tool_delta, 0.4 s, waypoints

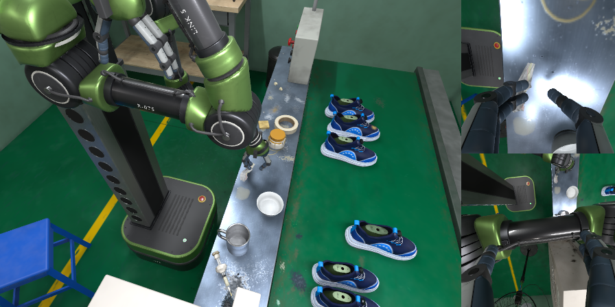R -185 281 467, 0 100 0, 96 0 -29, 126, tips 0 -75 146, 12 74 147, -12 74 147. L 94 890 677, 0 100 0, 96 -1 -29, 29, tips 0 24 146, 12 -23 147, -12 -23 147. Camera 1680, -1 77 64, 100 1 0

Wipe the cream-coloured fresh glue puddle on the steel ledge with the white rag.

R500500500500500500500 L506494505500500500484t500491500i500509500m500508500
